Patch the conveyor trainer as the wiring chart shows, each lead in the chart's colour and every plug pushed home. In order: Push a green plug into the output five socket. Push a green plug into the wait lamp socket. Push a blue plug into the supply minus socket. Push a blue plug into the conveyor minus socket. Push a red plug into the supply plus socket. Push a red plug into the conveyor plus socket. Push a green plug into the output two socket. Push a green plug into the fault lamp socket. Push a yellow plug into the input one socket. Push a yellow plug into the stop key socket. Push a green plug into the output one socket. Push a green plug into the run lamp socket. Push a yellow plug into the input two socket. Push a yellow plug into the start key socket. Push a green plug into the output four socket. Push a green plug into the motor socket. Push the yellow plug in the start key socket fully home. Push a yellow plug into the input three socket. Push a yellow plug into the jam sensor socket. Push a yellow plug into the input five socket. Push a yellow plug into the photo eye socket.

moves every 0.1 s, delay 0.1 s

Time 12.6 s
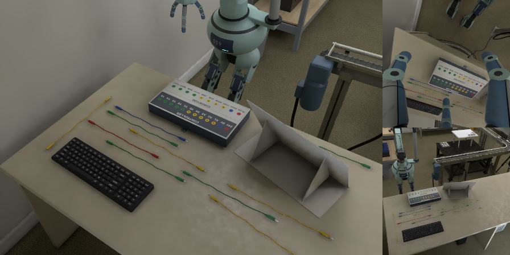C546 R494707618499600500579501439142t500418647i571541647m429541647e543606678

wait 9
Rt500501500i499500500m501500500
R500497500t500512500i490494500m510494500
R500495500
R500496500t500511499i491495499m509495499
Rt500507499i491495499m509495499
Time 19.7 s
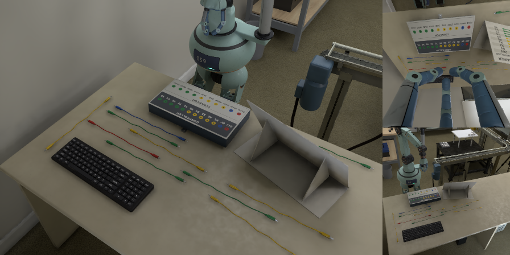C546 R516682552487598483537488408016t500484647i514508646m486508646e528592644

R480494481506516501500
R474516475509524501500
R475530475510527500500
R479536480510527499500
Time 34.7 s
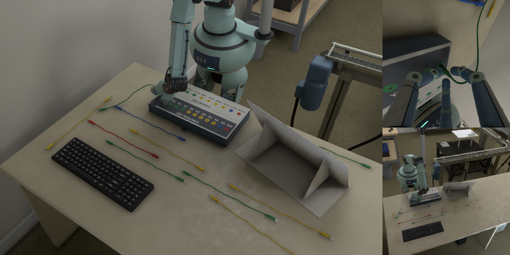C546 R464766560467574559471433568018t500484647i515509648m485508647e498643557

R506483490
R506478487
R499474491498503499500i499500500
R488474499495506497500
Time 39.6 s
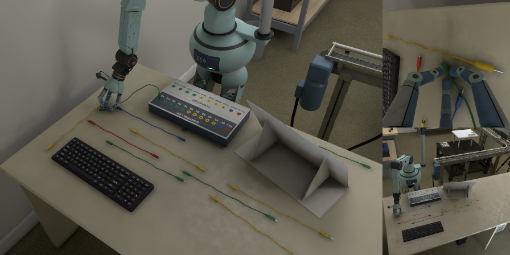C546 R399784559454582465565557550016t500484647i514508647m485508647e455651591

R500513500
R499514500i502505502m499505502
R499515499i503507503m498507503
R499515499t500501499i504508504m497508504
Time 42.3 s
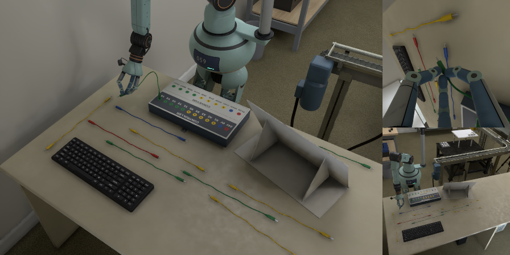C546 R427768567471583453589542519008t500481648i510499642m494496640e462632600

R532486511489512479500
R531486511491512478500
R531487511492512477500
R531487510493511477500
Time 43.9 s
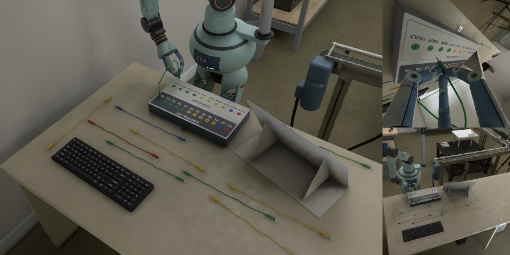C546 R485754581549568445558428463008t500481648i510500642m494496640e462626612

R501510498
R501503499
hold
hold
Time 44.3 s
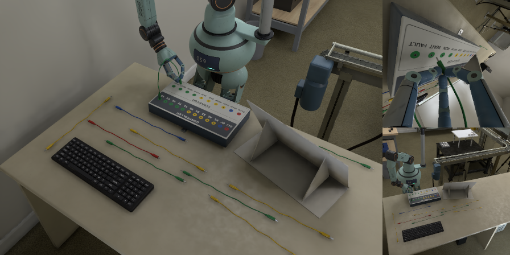C546 R486759580552566447556426463008t500481648i510500642m494496640e458632609

hold
R500501500
R500501500499500501500
R500502501498500503500
R500503501497500504500
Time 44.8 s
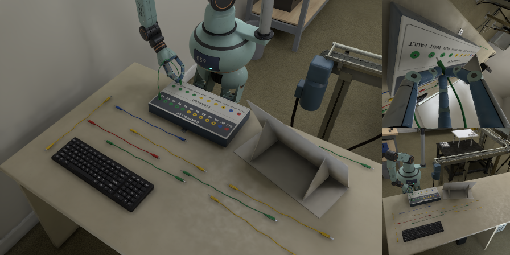C546 R486759579552566446557426464008t500481648i510500642m494496640e458632609

R501504501497500505500
R501505501497500506500
R500505501496500505500
R500504500497500503500
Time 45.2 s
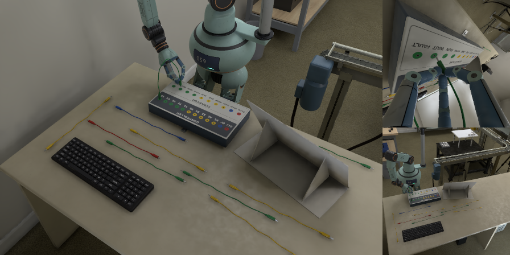C546 R486761580547568443562429467008t500481648i510500642m494496640e457633610

R500503500
R500503500
R500503500
R500504500
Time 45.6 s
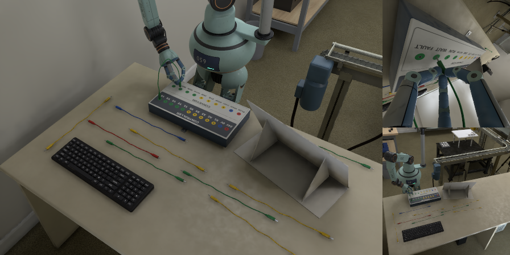C546 R486763580545567442564430469008t500481648i510500642m494496640e456635611

R500504500
R500499500
R500499499
hold
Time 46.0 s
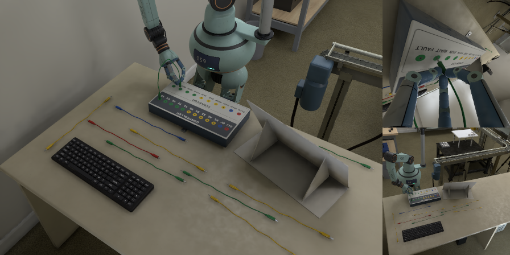C546 R486763580545567442564430469008t500481648i510500642m494496640e456635611

hold
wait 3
R500498500
R501497500499500500500
R501498501496500500500
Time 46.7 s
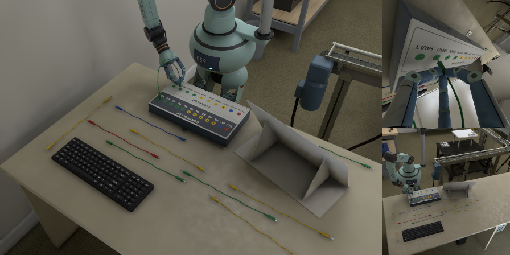C546 R486763580545567442564430469008t500481648i510500642m494496640e456635611

R501501501494500500500
R500503501495500500500
R500503500
R500503500
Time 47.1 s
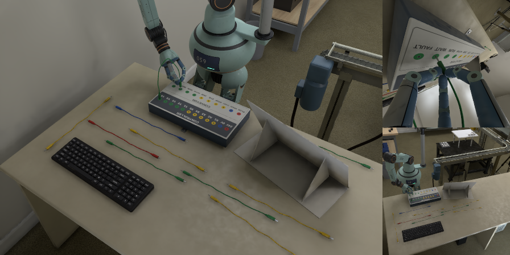C546 R486763580545563437564428474008t500481648i510500642m494496640e453637613

R500504500
R499504500
R500504500
R500504500
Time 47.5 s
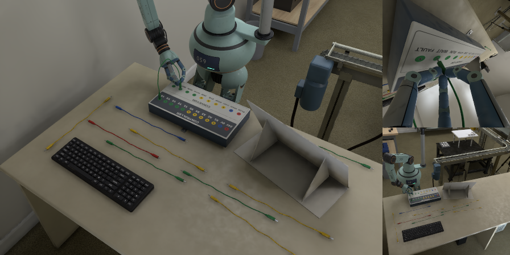C546 R486764580545563437564428474008t500481648i510500642m494496640e452639613

R500505500
R500499500
hold
hold
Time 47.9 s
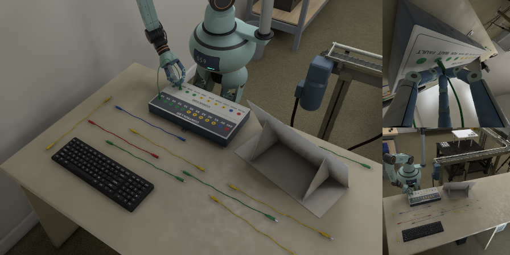C546 R486765580545563437564428474008t500481648i510500642m494496640e452639613

hold
hold
hold
hold
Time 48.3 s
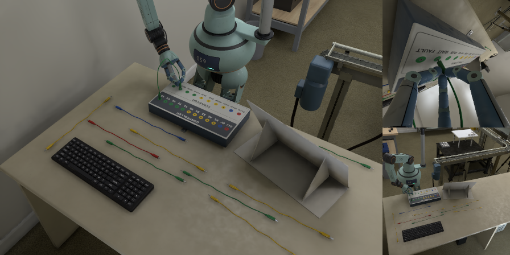C546 R486764580545563437564428474008t500481648i510500642m494496640e452639613

R500501499
R501503499
R501505499
R500505499
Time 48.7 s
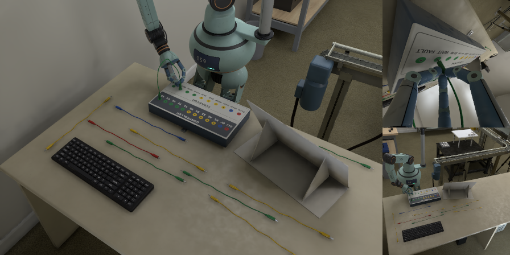C546 R486765580545563437564428474008t500481648i510500642m494496640e452639613

R500506500
R500507500i483493489
R500508500t500501500
R500509500i485490489m520495486
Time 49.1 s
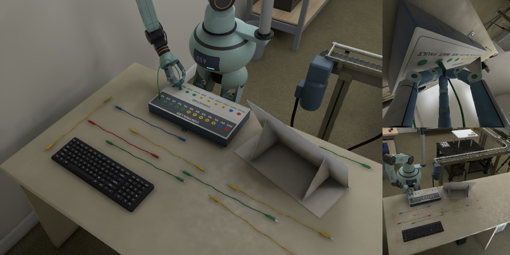C546 R486766580545563437564428474007t500482647i508503642m493497640e451641613

R501509499t500501500i484491489m520495486
hold
hold
hold
R500502499t500502499i507505506m491509507
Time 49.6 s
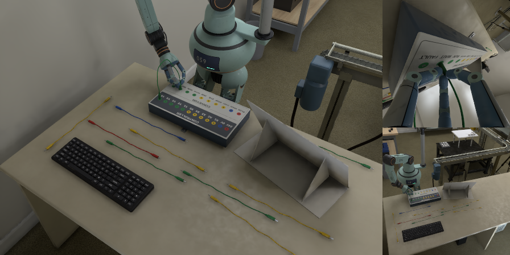C546 R486767580545563437564428474007t500482647i508503642m493498641e450643613

R500500499i508506506m489511508
R501499498i509507506m487513508
Ri506505503m493510504
R500497500i501501500m501502500
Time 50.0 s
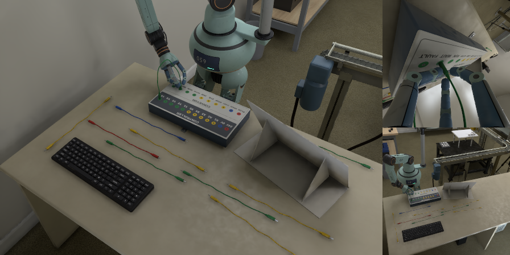C546 R486767580545563437564428474022t500483647i516510648m482510648e451642612

R500495502i498498499m504499498
R498493504m504497498
R495490507
R491485511
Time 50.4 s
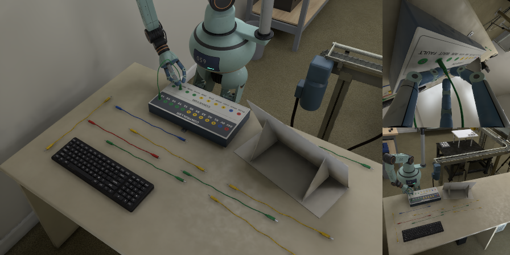C546 R485765581545563437564428474017t500484647i515508647m485509647e452640613

R489480513
R488477506502499504500
R487476497504498509500
R485473490507497516500
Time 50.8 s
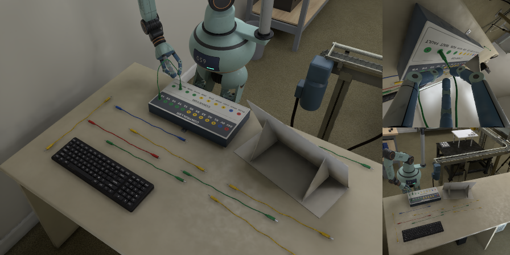C546 R480756585543566439568431473016t500484647i514508647m486508647e457630618

R481471487509496522500
R477475485511495524500
R473482483512496525500
R470488481512498525500
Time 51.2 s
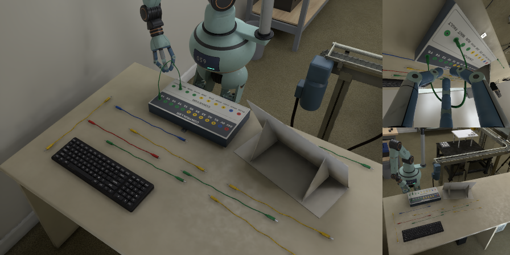C546 R469745578518587454589466470016t500484647i514508647m486508647e483608612

R468491480513500525500
R467495479515502524500
R465498478516504524500
R464501477516506523500
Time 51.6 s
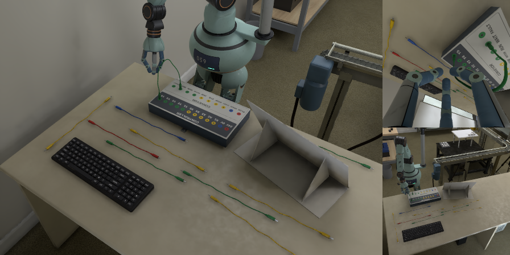C546 R456742571488595470594501465016t500484647i514508647m486508647e493604607

R464505477517507522500
R465511477518509521500
R466517477519510520500
R470526479519511519500
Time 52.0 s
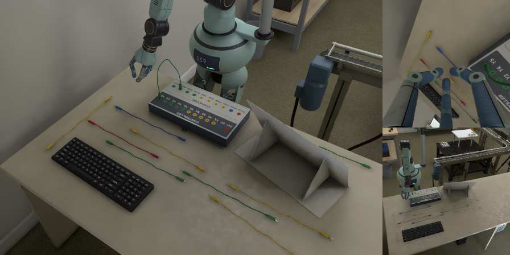C546 R437746561454589502581543460016t500484647i514508647m486508647e492613588

R475535482519512518500
R481546486519513518500
R486552489519512517500
R489551492515510514500
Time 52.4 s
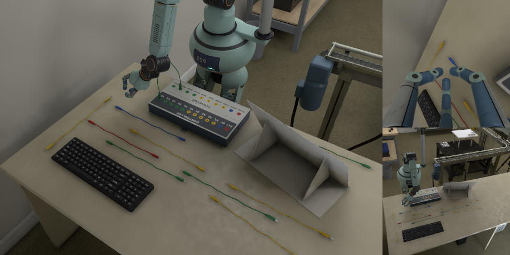C546 R429760555438573530562568462016t500484647i514508647m486508647e488632570

R492544495510507510500
R494533498505504506500
R496523499
R498512499
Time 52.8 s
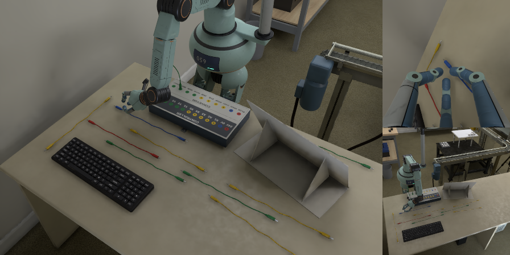C546 R425776553434560545549580466016t500484647i514508647m486508647e485659556

hold
hold
hold
R496502502499500498500
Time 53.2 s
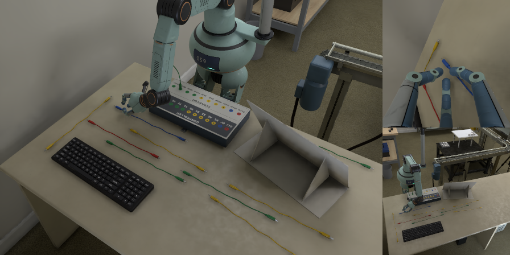C546 R425778553434560545549580466016t500484647i514508647m486508647e485662556

R491504504497500496500
R486507507496501495500
R484510509497501495500
R486510508498500496500
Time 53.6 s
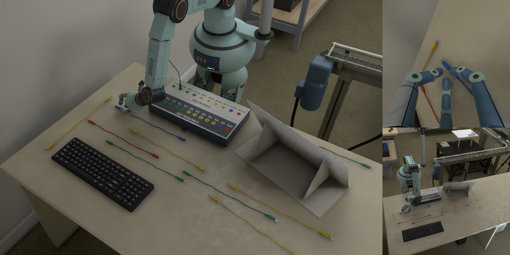C546 R419781556438566543554575462016t500484647i514508647m486508647e480662559

R490509506
R495510504
R499511501
R500511500
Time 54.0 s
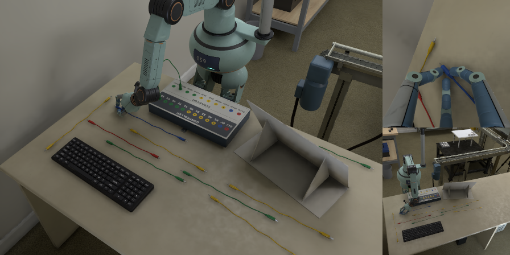C546 R417784558439567542555574462015t500484647i514507647m486507646e477664560

R500512501i500503500
R499514502m499506502
R498514502i500509502m497507503
R498513502i501513504m497513505
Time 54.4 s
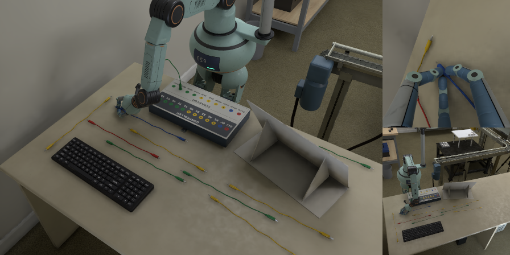C546 R417787557439567542555574462013t500484647i514498643m488498643e477667559

Rt500501500i501516505m496516506
Ri501518506m496518507
Ri501520506m495520507
Ri485503496m514502496
Ri479499488m521498488
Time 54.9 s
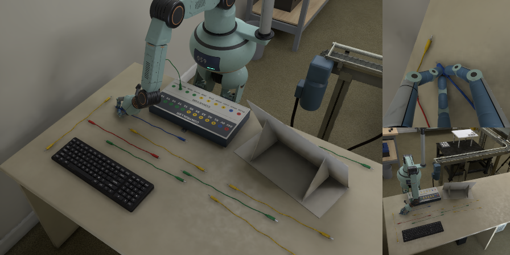C546 R417787557438566542555575462013t500483647i514497643m488497643e477667559

hold
Rm516499489
Ri481501490
hold
hold
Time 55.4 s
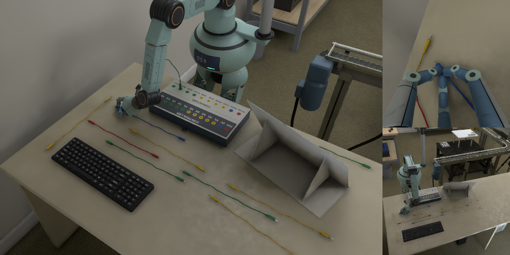C546 R417787557438567542555575462010t500480647i511495641m493495640e477668559

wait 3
R506499500
R516489497502498498500
R525479492506490495500
R531474489511481492500i482498489m518497488
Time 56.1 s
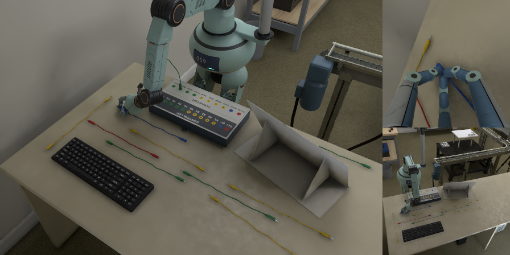C546 R423783555438567541560574469007t500482648i509497641m493497641e481662558

R531478489514478491500t500502499i481498488m518497487
R529484490515478491500m519497487
R527487490515478491500
R527489491515477492500
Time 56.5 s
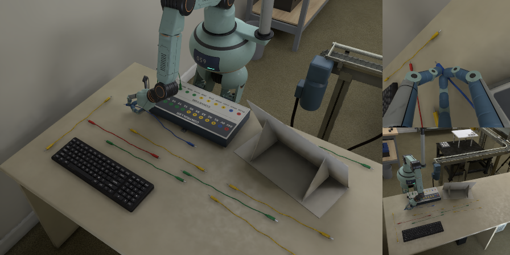C546 R435775551435568534573569503007t500482647i509497641m493497641e489654556

R526490491515477492500
R526491491515478493500
R525492492515477493500
R524493492516477493500
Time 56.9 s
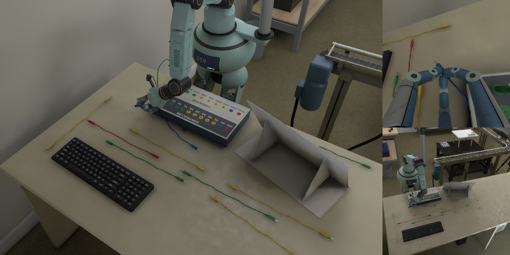C546 R446771546431568526571556543007t500482647i509497641m493497641e497647555

R524493492516477494500
R523493492515477495500
R523493493515477495500
R523494492515477495500
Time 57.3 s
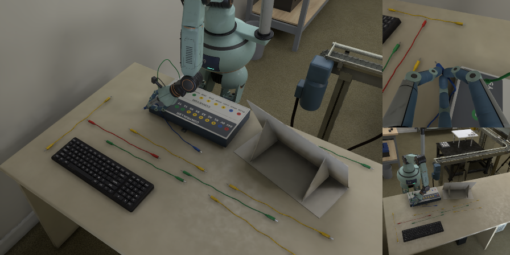C546 R458767542429569517551533580007t500482647i509497641m493497641e507642554

R523493492515477496500
R522493493516477497500
R522493493516477497500
R523494493515477497500
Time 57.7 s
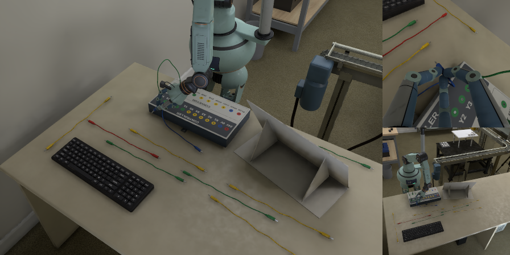C546 R467765539428569509524513596007t500482647i509497641m493497641e512639554

R522494493515476498500
R522493494515476498500
R522493494515476499500
R522494493515477499500
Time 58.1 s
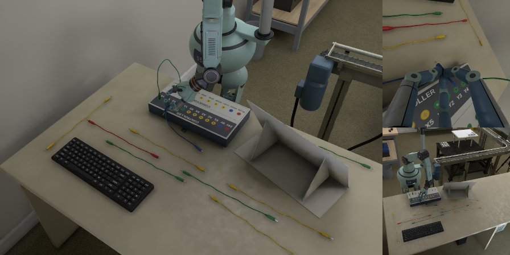C546 R476762536429570499488490599007t500482647i509497641m493497641e519634555

R522494493515476500500
R522493493514476500500
R522493493514476501500
R523493493514476502500
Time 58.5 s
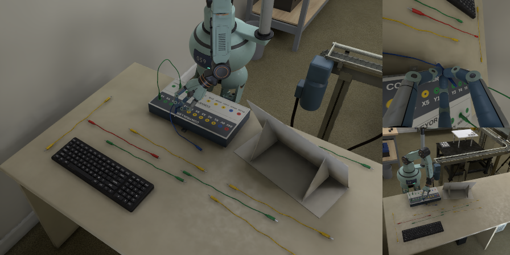C546 R486759532431571489455469584007t500482647i509497641m494497641e526631557

R523493494514476502500
R523493493514476502500
R523492493513475503500
R524492493513475504500
